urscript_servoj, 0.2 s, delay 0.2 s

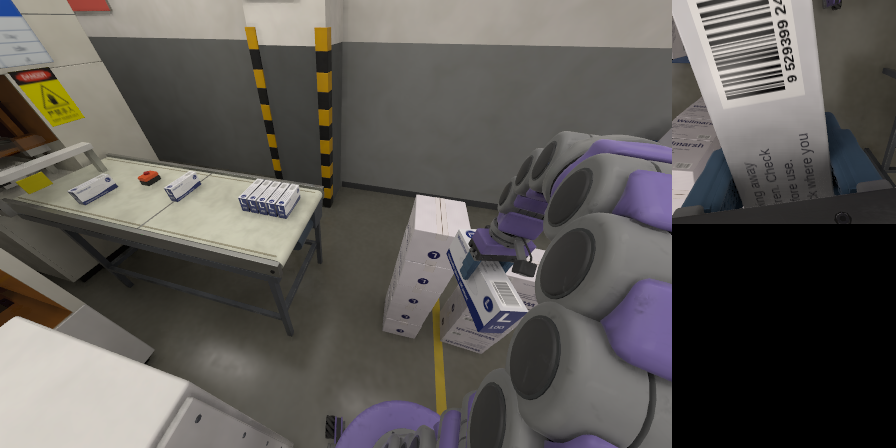R joints 27 2 0 23 0 27 -27, 391 -183 432, 0 0 -100, 0 100 0, 57. Torso joints 205. Base. Head 3 42. Camera 58 144 880, 74 4 -68, 5 -100 0
servoj([0.4726, 0.0415, 0.0017, 0.4019, -0.0016, 0.4707, -0.4730])
rq_move(101)
set_torso([0.205])
set_base([0.000, 0.000, 0.0000])
set_head([0.0508, 0.7397])

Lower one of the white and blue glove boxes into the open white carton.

servoj([0.4701, 0.0445, 0.0001, 0.3986, 0.0007, 0.4727, -0.4705])
rq_move(128)
set_base([0.020, -0.003, 0.0331])
set_head([0.0523, 0.7394])
